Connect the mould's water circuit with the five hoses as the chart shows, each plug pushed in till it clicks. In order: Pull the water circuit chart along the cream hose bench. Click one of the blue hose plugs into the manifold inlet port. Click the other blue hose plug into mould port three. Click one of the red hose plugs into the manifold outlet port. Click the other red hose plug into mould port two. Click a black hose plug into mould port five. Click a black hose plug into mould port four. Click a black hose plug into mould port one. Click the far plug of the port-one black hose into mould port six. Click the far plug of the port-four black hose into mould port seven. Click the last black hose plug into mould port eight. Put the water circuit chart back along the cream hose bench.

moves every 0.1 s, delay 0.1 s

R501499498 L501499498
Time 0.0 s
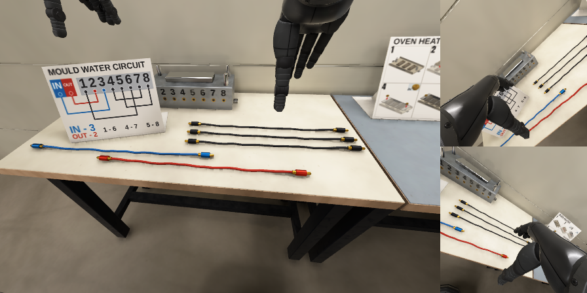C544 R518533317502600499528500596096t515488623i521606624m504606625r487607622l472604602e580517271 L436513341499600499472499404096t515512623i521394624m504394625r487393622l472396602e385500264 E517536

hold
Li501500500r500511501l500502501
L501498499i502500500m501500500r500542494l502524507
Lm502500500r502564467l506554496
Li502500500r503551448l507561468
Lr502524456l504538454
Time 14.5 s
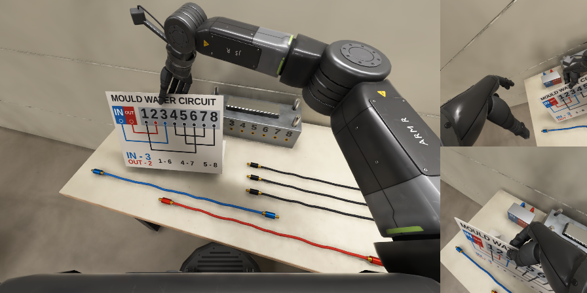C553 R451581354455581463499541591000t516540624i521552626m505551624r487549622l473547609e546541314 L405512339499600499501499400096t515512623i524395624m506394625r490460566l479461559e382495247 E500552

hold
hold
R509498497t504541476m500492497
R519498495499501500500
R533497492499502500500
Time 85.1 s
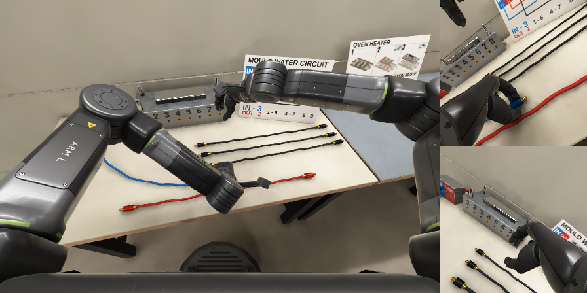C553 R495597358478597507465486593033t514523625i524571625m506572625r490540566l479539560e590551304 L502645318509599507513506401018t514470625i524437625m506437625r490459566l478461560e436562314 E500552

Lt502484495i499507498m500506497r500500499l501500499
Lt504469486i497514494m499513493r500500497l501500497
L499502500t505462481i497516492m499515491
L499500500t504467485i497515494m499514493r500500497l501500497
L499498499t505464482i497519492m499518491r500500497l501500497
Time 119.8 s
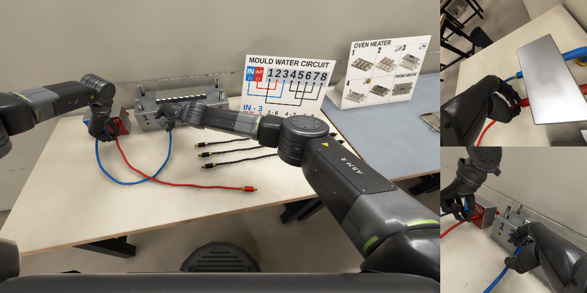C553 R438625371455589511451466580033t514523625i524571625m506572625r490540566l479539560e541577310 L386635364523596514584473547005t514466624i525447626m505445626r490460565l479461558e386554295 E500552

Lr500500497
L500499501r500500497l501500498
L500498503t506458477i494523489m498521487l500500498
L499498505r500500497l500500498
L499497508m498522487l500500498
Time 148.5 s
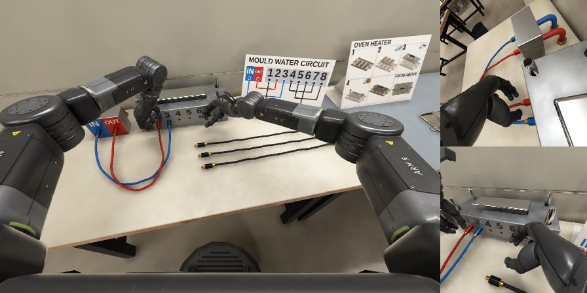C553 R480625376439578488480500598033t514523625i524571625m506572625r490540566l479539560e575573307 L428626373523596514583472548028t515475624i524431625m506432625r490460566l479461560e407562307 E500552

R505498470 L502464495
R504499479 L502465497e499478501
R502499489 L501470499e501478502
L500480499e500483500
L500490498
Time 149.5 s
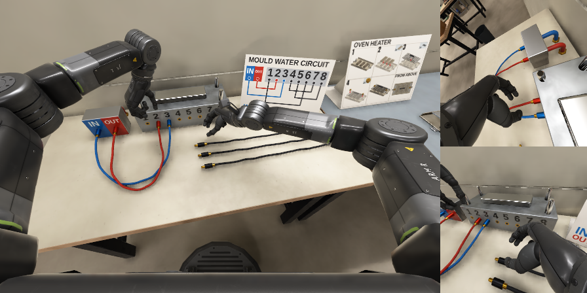C553 R482624364439578488480500598033t514523625i524571625m506572625r490540566l479539560e583574304 L429608372524596514583472548030t515476624i524430625m506430625r490460566l479461560e404551307 E500552

B509482500
B515469500
B520458499
B524450499
L503498500500500501500 B527445499
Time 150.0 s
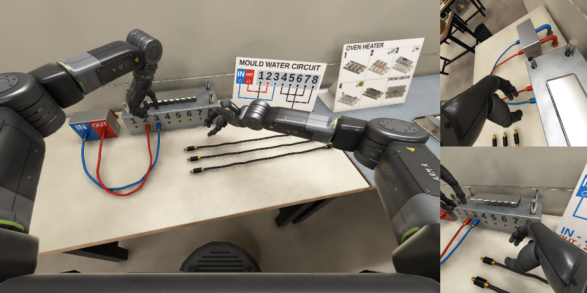C553 R483624365439578488480500598033t514523625i524571625m506572625r490540566l479539560e582574303 L430608372524596514583472548030t515476624i524430625m506430625r490460566l479461560e404551306 E500552

B528444499
B526447499
B523453499
B519462499
B514472500
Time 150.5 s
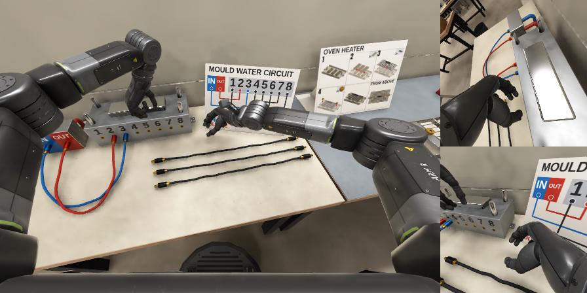C553 R481624364438578488480500598033t514523625i524571625m506572625r490540566l479539560e580574302 L428608371523596514584473548030t515476624i524430625m506430625r490460566l479461560e401551305 E500552

B507486500
hold
hold
hold
hold
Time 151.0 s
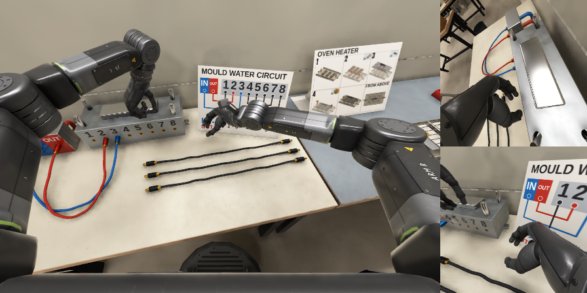C553 R481624364439578488480499598033t514523625i524571625m506572625r490540566l479539560e583574304 L428608371523596515583473548030t515476624i524430625m506430625r490460566l479461560e404551307 E500552

hold
hold
R501499499 L501499499
hold
hold
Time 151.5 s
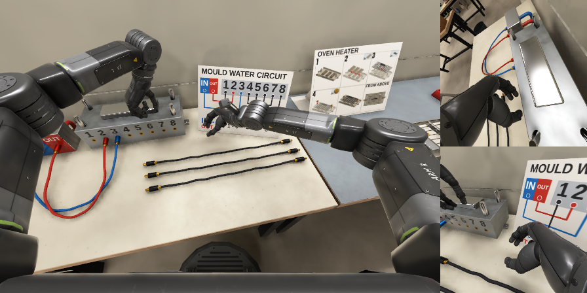C553 R482625364439578488480500598033t514523625i524571625m506572625r490540566l479539560e583574304 L429608372523596514583473548030t515476624i524430625m506430625r490460566l479461560e404551307 E500552

hold
hold
Le503493502
Re500499500 Le503486501
Re499499501 Le504482501
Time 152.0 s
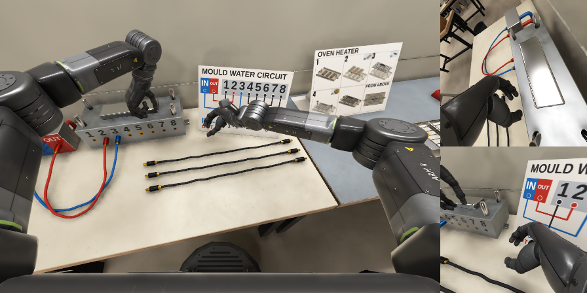C553 R482625364439578488480500598033t514523625i524571625m506572625r490540566l479539560e583574304 L429609372523596514583473548030t515476624i524430625m506430625r490460566l479461560e404551307 E500552

Le504483500
Le505482500
hold
hold
hold
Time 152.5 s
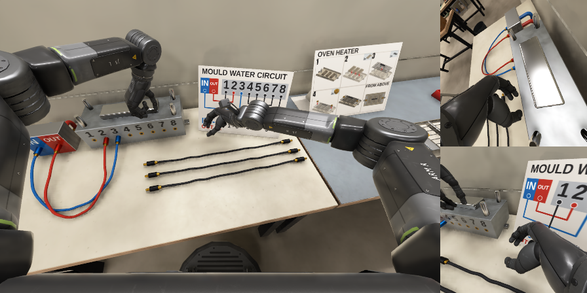C553 R482625364439578488480500598033t514523625i524571625m506572625r490540566l479539560e583573304 L429608372523596514583473548030t515476624i524430625m506430625r490460566l479461560e406542307 E500552

L501500496499497501500
L501503493499494501500
L502506489498490502500
L503508485497486503500
L504510482496483503500
L503511482495482503500
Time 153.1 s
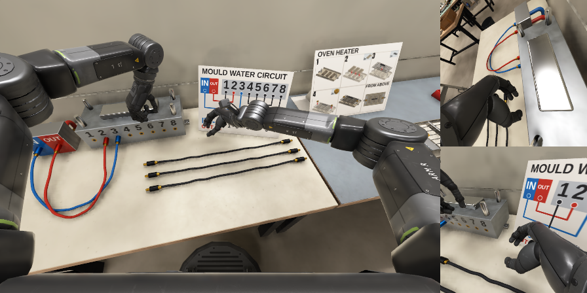C553 R482625364439578488480500598033t514523625i524571625m506572625r490540566l479539560e583573304 L429611368519597514577476559030t515476624i524430625m506430625r490460566l479461560e406543307 E500552

L503511482495482503500e505506503
L503511482496482504500
L503511482496482504500
L503512482495482503500
L503511482495482503500
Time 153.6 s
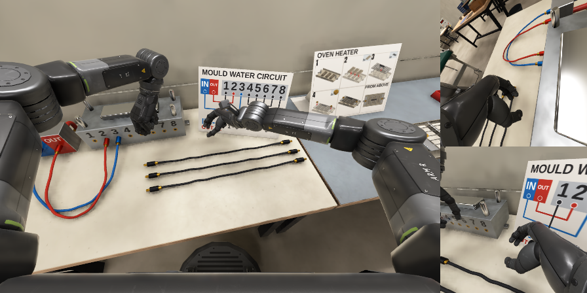C553 R482625364439578488480500598033t514523625i524571625m506572625r490540566l479539560e583574304 L430618359508599511556486582030t515476624i524430625m506430625r490460566l479461560e407548308 E500552

L503511482495482503500e502507501
L503511482496482503500e502503502
L503511482496482504500e501502500
L503510482496482504500
L503510482496482503500
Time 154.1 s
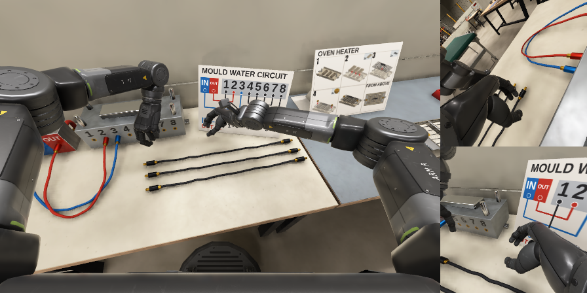C553 R482624364439578488480500598033t514523625i524571625m506572625r490540566l479539560e583573304 L431623350500600505528495596030t515476624i524430625m506430625r490460566l479461560e408549308 E500552

L503510481496481503500
L503509481495482503500
L503508481495482503500
L502507483496484503500
L502506486497488502500
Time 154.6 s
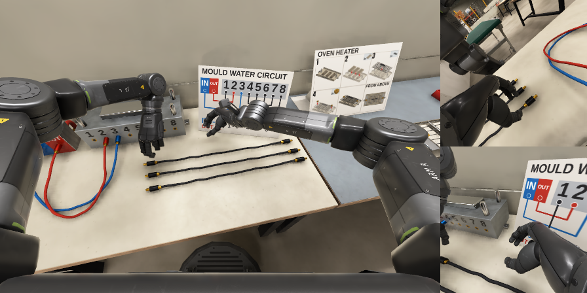C553 R482624364439578488480500598033t514523625i524571625m506572625r490540566l479539560e583573304 L432629341493600496496504600030t515476624i524430625m506430625r490460566l479461560e404554307 E500552

L501503490498492501500
L501501495
L500500498500498500500
L501499499
hold
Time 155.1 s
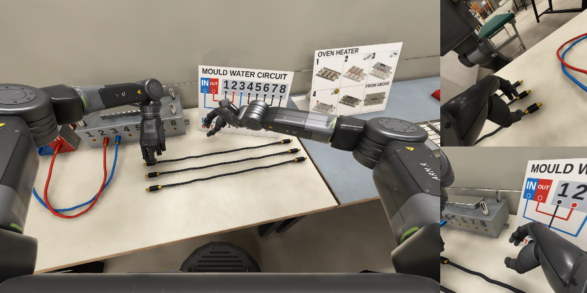C553 R482624364439578488480500598033t514523625i524571625m506572625r490540566l479539560e583573304 L433631337492599492483507598030t515476624i524430625m506430625r490460566l479461560e402555306 E500552

hold
L500499499
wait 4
L496507499t500497500i500501500m500502500
L491516500500499500500t501492499i499504499m500504499r500500499l500499499
L487523500500498501500t500498500i500502500m500501500r499500500l500499500
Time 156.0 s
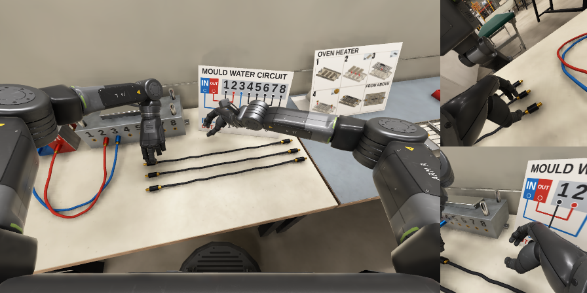C553 R482624364439578488480500598033t514523625i524571625m506572625r490540566l479539560e583573304 L432632337492599492482506598030t515475624i524431625m506431625r490460566l479461560e402556306 E500552

L487524501501498500500t501489497i499506499m500506498r500500499l500499499
L491521500501499500500t499502501i500500501m500500501r500500501l500500501
L495515500t500496500i500501500m500502500r501500500l501500500
L499511499t499506502i501498501m500497501r500500501
L501510499
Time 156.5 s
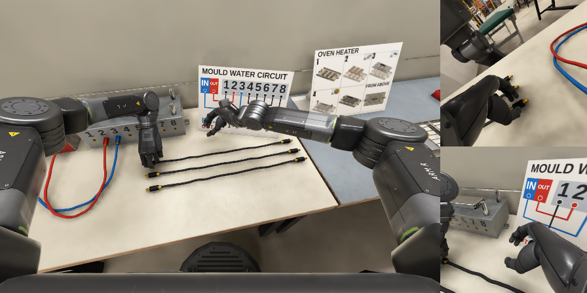C553 R482625364439578488480500598033t514523625i524571625m506572625r490540566l479539560e583573304 L427643337492599492480506598020t515469624i523434625m506435625r490460566l479461559e403562305 E500552

L501507499i500499500
hold
Lt499498500i500504500m500503500
Lt499496500i500505500m500505500
Li500505500m500505500
